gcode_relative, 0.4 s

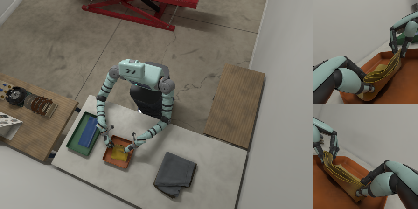R 673 -74 56, 21 51 -84, 88 28 39, 0, tips 13 31 106, 19 44 106, 1 43 107. L 669 46 58, 20 -46 -86, -86 33 -38, 0, tips 11 -32 106, 15 -45 106, 4 -44 107. Base. Camera 691 503 1580, -30 -21 -93, -35 93 -10

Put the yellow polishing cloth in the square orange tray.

T1 G91 G1 X-10.0 Y1.3 Z-10.5 A0.2 B2.5 C-1.0 S0.0
T2 G91 G1 X-8.2 Y0.0 Z-10.1 A-0.2 B2.3 C-0.9 S0.0
